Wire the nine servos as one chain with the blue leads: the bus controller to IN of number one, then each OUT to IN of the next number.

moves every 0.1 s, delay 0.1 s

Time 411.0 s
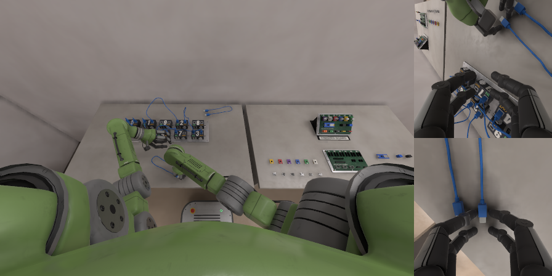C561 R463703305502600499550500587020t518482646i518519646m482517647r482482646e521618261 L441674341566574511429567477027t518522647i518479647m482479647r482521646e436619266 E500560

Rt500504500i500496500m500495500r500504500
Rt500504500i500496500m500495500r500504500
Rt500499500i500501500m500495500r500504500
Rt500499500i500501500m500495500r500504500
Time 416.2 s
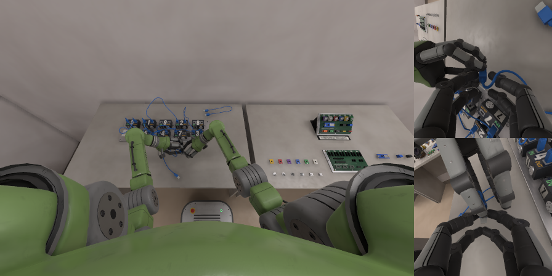C561 R466686328429567477503535593008t518489645i518513645m482503646r482494645e536621273 L458682334567573511430568479015t518515647i518485647m482484647r482517646e443624255 E500560

Lt500495500i500501499m500505500r500496500
Lt500500499i500500499m500505500r500496500
Lt500500499m500505500r500496500
Lm500506500r500495500
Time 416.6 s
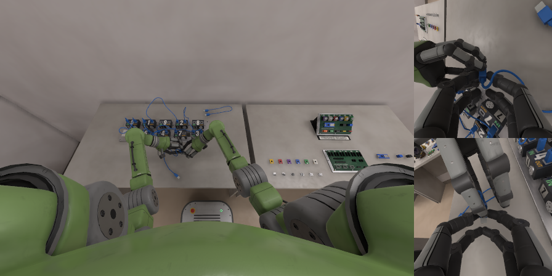C561 R466686328429567477503535593008t518489645i518513645m482503646r482494645e536621273 L458682334567573511430568479011t518512647i518486647m482489647r482513646e443624255 E500560

Lm500506500r500495500
Lm500506500r500495500
Lm500506500r500495500
Lm500505499r500494500
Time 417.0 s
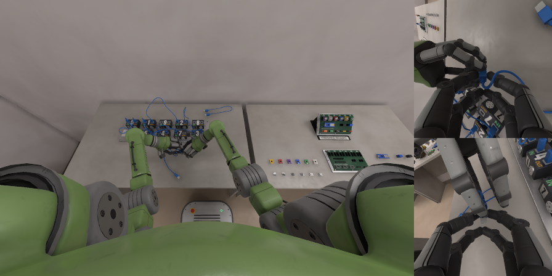C561 R466686328429567477503535593008t518489645i518513645m482503646r482494645e536621273 L458682334567573511430568479012t518513647i518486647m482495648r482508648e443624255 E500560

Lr500493499
Li500502499m500506497r500495498
Lt500487494i500519491m500523487r500479488
Lt500476487i500534480m500538473r500464475
Lt500470481i500542470m500546462r500456464
Lt500471482i500541471r500457465
hold
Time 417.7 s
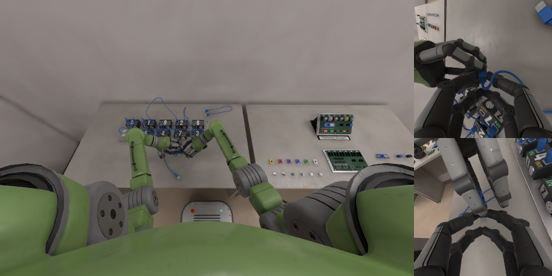C561 R466686328429567477503535594008t518489645i518513645m482503646r482494645e536621273 L458682334567573511430568479007t518511645i518488646m482497648r482506647e443624255 E500560

Lm500544463
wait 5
L500498498
hold
L500499499
hold
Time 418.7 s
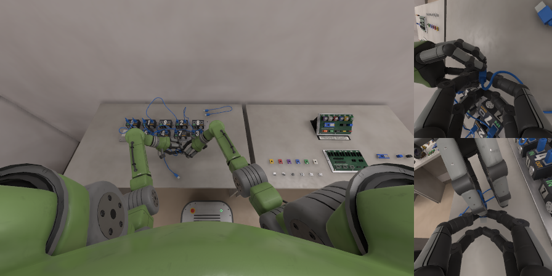C561 R466686328429566477503535594008t518489645i518513645m482503646r482494645e536621273 L458682334567573511430568479006t518510645i518488646m482497647r482506647e443624255 E500560

hold
Rt500522489i499468482m500468478r500531480
Rt500508497i500488496m500488494r500512495
Rt500499500i500500501m500501500r500499500
Rt500499500i500501500
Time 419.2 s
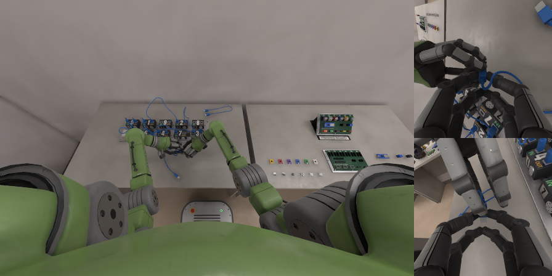C561 R466686328429567477503535594009t518488646i518513646m482504646r482493646e536621273 L458682334567573511430568479006t518510645i518488646m482497647r482506647e443624255 E500560

Rt500499499i500502499m500501499r500499499
Rt500499499i500502499m500501499r500499499
Rt500495500i500505500m500506500r500494500
Rt500494501i500505501m500511501r500491501
Rm500511501
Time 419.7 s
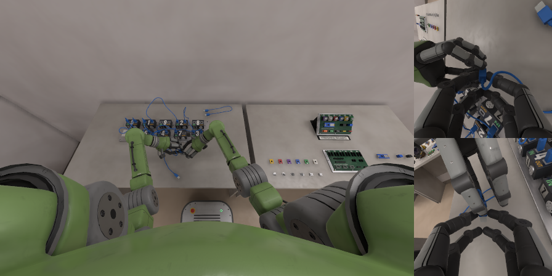C561 R466686328429567477503535593016t518484645i518517646m482507646r482490645e536621273 L458682334567573511430568479006t518510645i518488646m482497647r482506647e443624255 E500560

Rt500499501i500501501
R502498500t500499500i500502500m500507500r500495500
R509491502t500499500r500495500
R517484504
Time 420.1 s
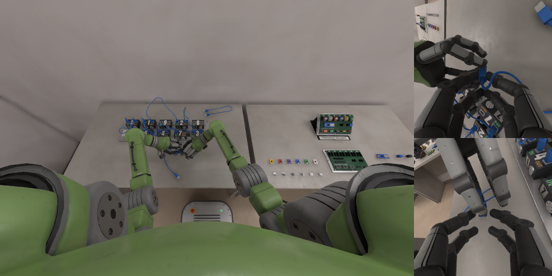C561 R466686328429567477503535593024t518480647i518520647m482517647r482483646e536621273 L458682334567573511430568479006t518510645i518488646m482497647r482506647e443624255 E500560

R524479506503501495500t500499500 L500498501498497503500
R529479506507503490500 L500497504495494507500
R538483503510505486500 L501496508491489511500
R547490500511506484500 L501496510489484514500
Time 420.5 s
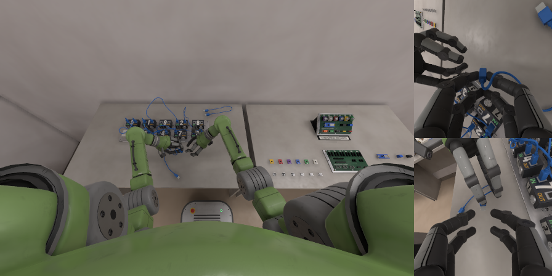C561 R476678331434573482507530595026t518479646i518522646m482521647r482478646e539619269 L458682335563577511428564474006t518510645i518488646m482497647r482506647e443624255 E500560

R546495499511506485500 L500495512488482516500
R538498499509505487500 L500494513489481517500
R522499499505503492500 L500494513490479517500
L500494513492478517500
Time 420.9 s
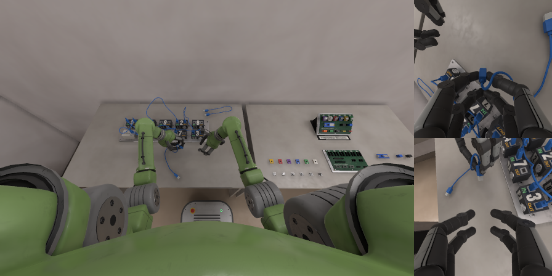C561 R495676332450586500521513597027t518479646i518522646m482521647r482478646e543619257 L457681341541591510426540445006t518510645i518488646m482497647r482506647e445621258 E500560

R501500500 L500495513493479518500
L500495512494479518500
L500494511497478517500
L501494511499477517500
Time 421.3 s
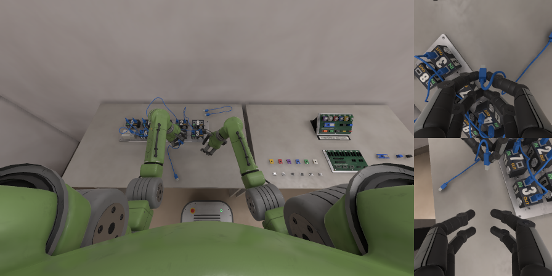C561 R497676332452588501522511597027t518479646i518522646m482521647r482478646e544619255 L456679346513599508441514420006t518510645i518488646m482497647r482506647e448617263 E500560

L502496511500477518500
L503497511501478518500
L503499511502478518500
L503501514504479517500
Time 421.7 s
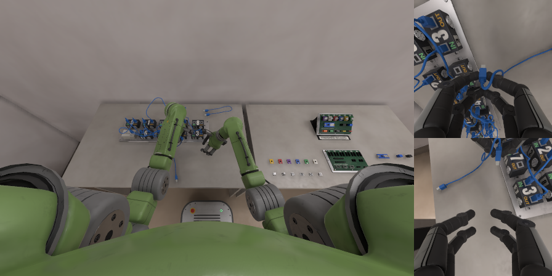C561 R497676332452588501522511597027t518479646i518522646m482521647r482478646e544619256 L456677351484598507469502405006t518510645i518488646m482497647r482506647e453615271 E500560

L503507524504484514500
L503511532504489510500
L502508531503494505500
L500504524
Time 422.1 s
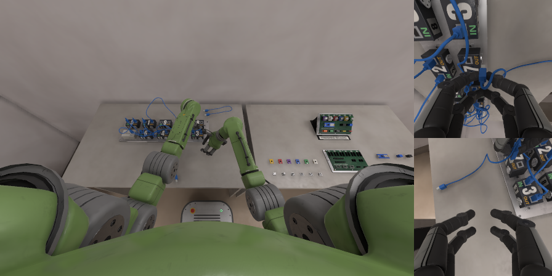C561 R497676332452588501522511597027t518479646i518522646m482521647r482478646e544619255 L456680362461592505493502400006t518510645i518488646m482497647r482506647e460611285 E500560

L499502512
L499502502
L500501498
L500501499
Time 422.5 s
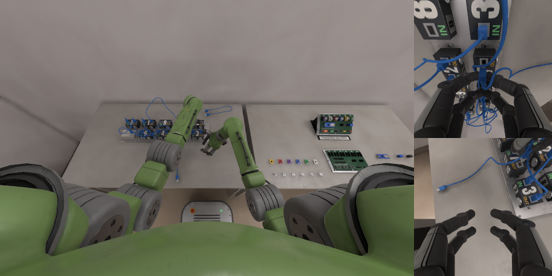C561 R497676331452588501522511597027t518479646i518522646m482521647r482478646e544619255 L456682368460592505495503400006t518510645i518488646m482497647r482506647e462609291 E500560

hold
hold
L500500499
hold
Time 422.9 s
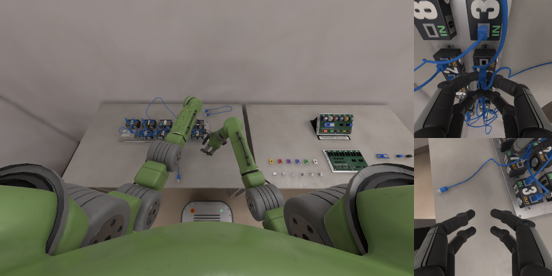C561 R497676331452588501522511597027t518479646i518522646m482521647r482478646e544619255 L456682368460592506495504400006t518510645i518488646m482497647r482506647e462609291 E500560

hold
hold
hold
hold
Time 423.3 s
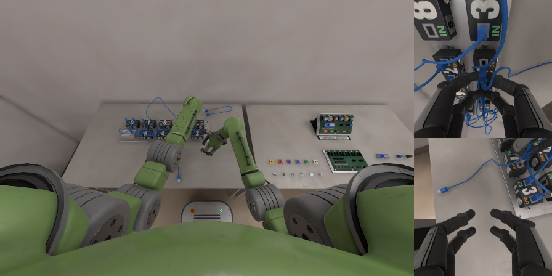C561 R497676331452588501522511597027t518479646i518522646m482521647r482478646e544619255 L456682368460592506495504400006t518510645i518488646m482497647r482506647e462610291 E500560

R499500499
hold
hold
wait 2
L499503498499500496500
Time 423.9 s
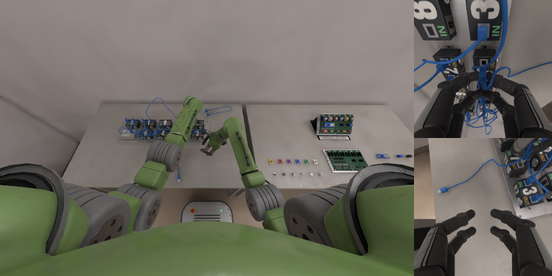C561 R496676331452588501522511597027t518479646i518522646m482521647r482478646e544619255 L456682368461592506495504400006t518510645i518488646m482497647r482506647e462610291 E500560

L499507498499500493500
L498507499500500494500
L498505500
L498503499
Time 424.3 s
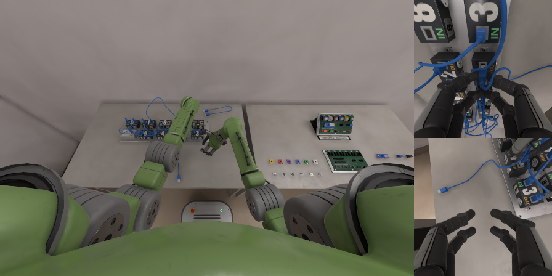C561 R496676331452588501522511597027t518479646i518522646m482521647r482478646e544619255 L456685368467594505495503400006t518510645i518488646m482497647r482506647e460610291 E500560

L499503499
L500505499
L500506498
L500508498
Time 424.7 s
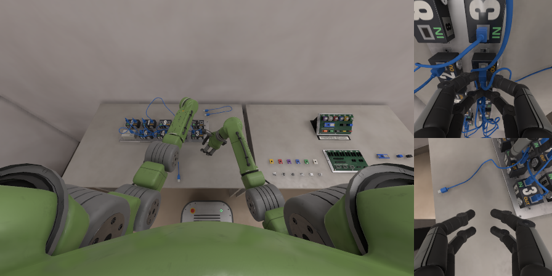C561 R496676331452588501522511597027t518479646i518522646m482521647r482478646e544619255 L456687368468594505495503400006t518510645i518488645m482497647r482506647e459611291 E500560

L499510498
R499500500 L499510498
L499511497
L499512497
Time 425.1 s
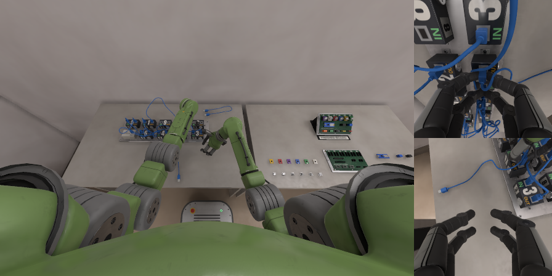C561 R496676332452588501522511597027t518479646i518522646m482521647r482478646e543619256 L456688369468595505495504400006t518510645i518488645m482497647r482506647e459611293 E500560

L498510498
hold
hold
L499506498
